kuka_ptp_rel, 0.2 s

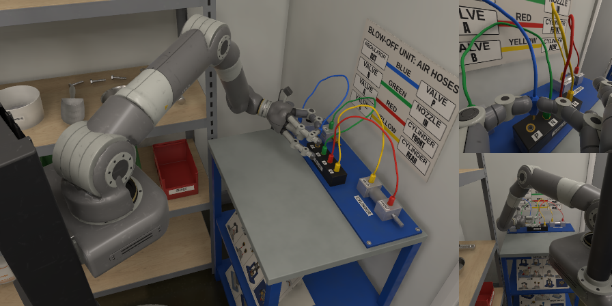R joints -17 71 6 76 118 -99 86, 765 -17 119, 43 -89 -18, -90 -44 0, 6, tips 0 -17 158, 30 96 175, 0 12 161, -30 96 175. Torso joints 855. Base. Camera -125 -590 870, 51 58 -64, 75 -66 1

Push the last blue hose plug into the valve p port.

PTP_REL {A1 0.20, A2 1.30, A3 -0.09, A4 -1.84, A5 -0.36, A6 0.32, A7 -0.70}
GRIP(0.0)
SET_index({index_x 0.0, index_y -0.9, index_z 0.5})
SET_ring({ring_x 0.0, ring_y -1.1, ring_z 0.7})
